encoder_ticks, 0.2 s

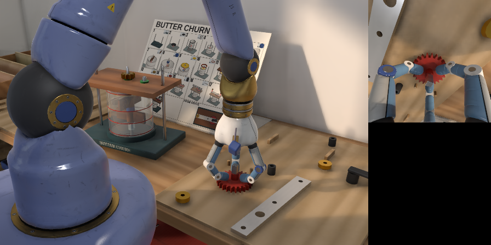R joints 13 31 2 125 -2 24 -100, 419 -76 22, 0 0 -100, -1 100 0, 28, tips 0 -22 132, 19 11 132, -19 11 132. Torso joints 585. Base. Camera -228 -477 475, 71 59 -39, 64 -77 -1
2200,2398,2067,3476,2025,2320,905,28,0,-22,132,19,11,132,-19,11,132,585,0,0,2048

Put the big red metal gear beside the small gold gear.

2201,2401,2067,3476,2024,2315,904,28,0,-23,132,18,10,132,-18,11,132,585,0,0,2048
